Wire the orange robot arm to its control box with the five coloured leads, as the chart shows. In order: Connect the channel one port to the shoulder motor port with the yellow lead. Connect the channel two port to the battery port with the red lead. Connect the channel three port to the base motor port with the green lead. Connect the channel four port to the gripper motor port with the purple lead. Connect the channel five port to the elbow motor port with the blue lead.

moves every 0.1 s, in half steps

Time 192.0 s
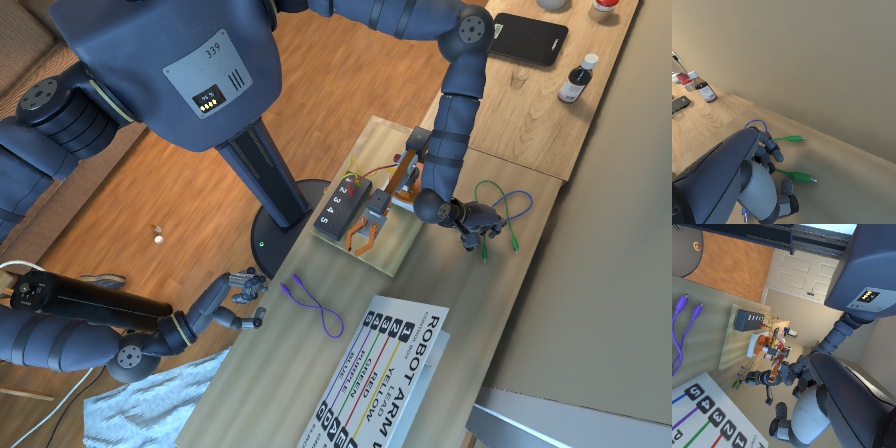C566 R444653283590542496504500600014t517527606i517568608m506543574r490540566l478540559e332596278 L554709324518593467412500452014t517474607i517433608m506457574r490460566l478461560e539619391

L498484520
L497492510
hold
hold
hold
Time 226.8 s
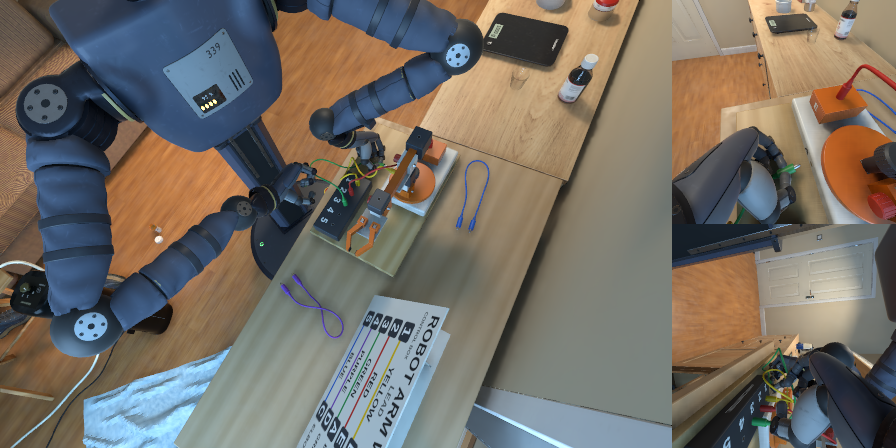C566 R457687357571570506506486599011t517529606i518565608m507544574r490540566l479539559e382623271 L496710382531581450458465416000t518465606i519445608m507455562r490457556l478458551e536628393

hold
L504498498505508509500
L510498497510518517500e523464529
R500500500 L512498497512522519500e525466547
L512498497510520517500e522472551
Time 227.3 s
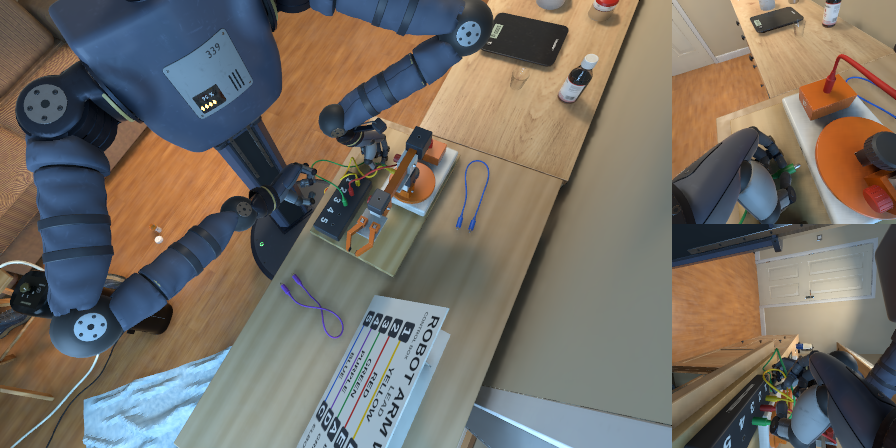C566 R457687357572570506505486599011t517529606i518565608m507544574r490540566l479539559e382623271 L497709381515587454452465419000t518465606i519445608m507455562r490457556l478458551e540623399

L506498497507512511500e514482532
L500500498502504504500
hold
L500500500
hold
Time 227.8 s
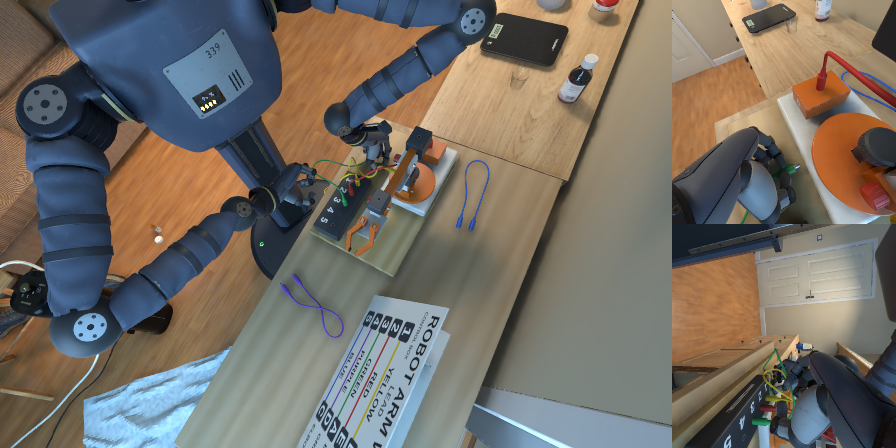C566 R457688357572570506505486599011t517529606i518565608m507544574r490540566l479539559e382623271 L497709381511588455450465420000t518465606i519445608m507455562r490457556l478458551e541621403

hold
hold
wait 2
L502500498502500502500
L506500497504498504500e504496519
L511500495e505500527
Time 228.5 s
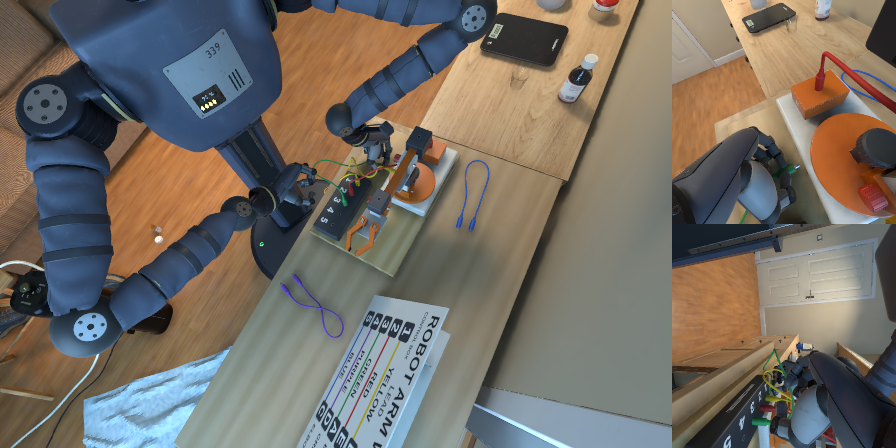C566 R457687357572570506505486599011t517529606i518565608m507544574r490540566l479539559e382623271 L498709380509589456451465420000t518465606i519445608m507455562r490457556l478458551e542620405

L511500495502500502500e503502525
L509500495e502502520
L506500497e500504516
Lt501492496i502509494
L504500496t501490495i502511493m500500501
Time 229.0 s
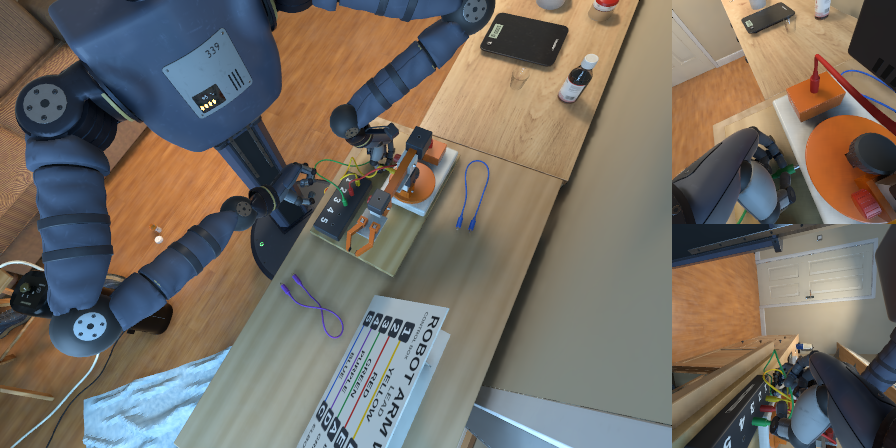C566 R457688357572570506505486599011t517529606i518565608m507544574r490540566l479539559e382623271 L500709380508590457452466420000t518466606i519445608m507455562r490457556l478458551e542621409

L504500496t501489495i501512492
Lt502487493i501514490
Lt502486492i502515489
Lt503483491i503517488
L504500496t503482490i503517487
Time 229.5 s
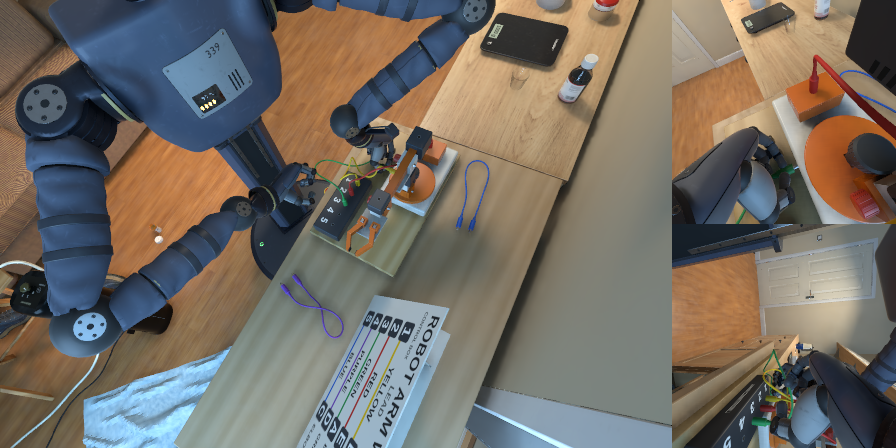C566 R457687357572570506505486599011t517529606i518565608m507544574r490540566l479539559e382623271 L500709380509590456452465420000t517465606i519445608m507455563r490457556l478458551e542621409

L506500497e500504514
L509500493e500508520
L513500491e500504516
L515500490498498500500e501498510
L517500488
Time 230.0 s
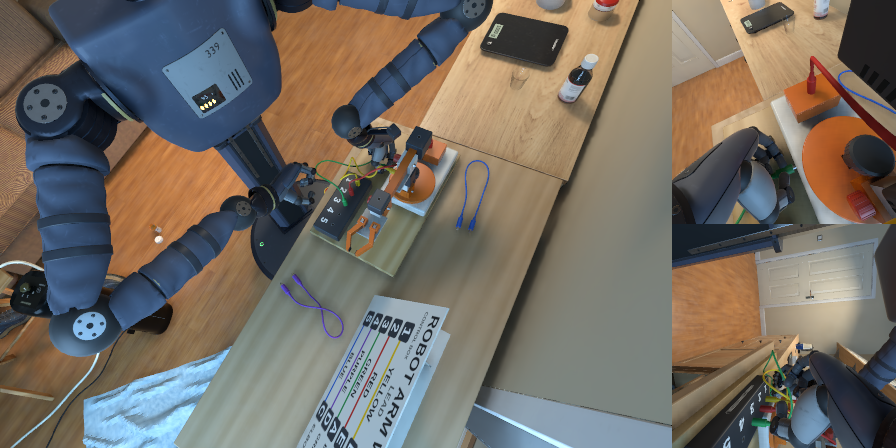C566 R457687358572570506505487599011t517529606i518565608m507544574r490540566l479539559e382623271 L500709379508590456452465419000t516465606i519445608m507455563r490457556l478458551e542622413

L518500486
L520500484
L520500484
L516500486
hold
